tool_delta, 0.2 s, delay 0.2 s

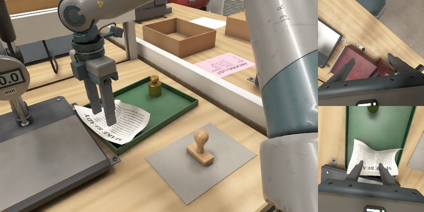R -158 368 498, 1 100 0, 68 0 -74, 60. L -465 164 38, 0 100 0, -17 0 -99, 128. Camera 409, -2 57 82, 100 3 0

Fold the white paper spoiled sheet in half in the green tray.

R500500527500500500500 L500500500
